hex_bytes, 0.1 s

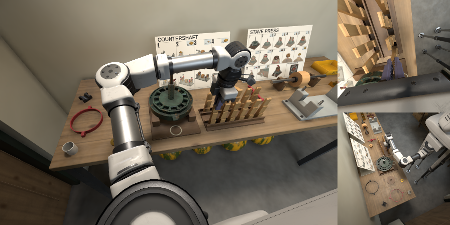R 205 442 415, 0 100 1, 16 1 -99, 7. Base. Camera 1417, 0 76 65, 100 0 0

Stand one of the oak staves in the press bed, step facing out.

7FF7FE7AB800800800FF2800800800
